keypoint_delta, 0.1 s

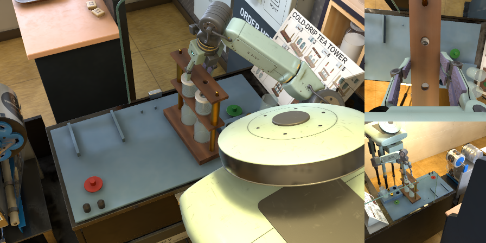R 49 816 944, -15 95 27, 88 0 47, 57. Base. Camera 1111, 0 74 67, 100 0 0

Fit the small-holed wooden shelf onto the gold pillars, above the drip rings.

R504504504511501506497499494
